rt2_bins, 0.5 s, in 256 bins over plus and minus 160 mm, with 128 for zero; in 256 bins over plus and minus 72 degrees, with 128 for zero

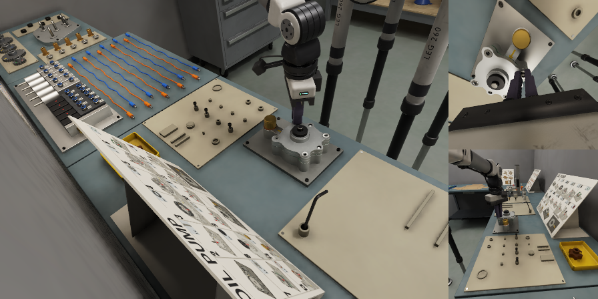R 543 114 66, -1 0 -100, -52 -85 0, 9. Base. Camera 923 521 527, -28 -65 -71, -85 51 -13

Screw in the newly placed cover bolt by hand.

0 128 128 127 128 128 77 241 128 128 128
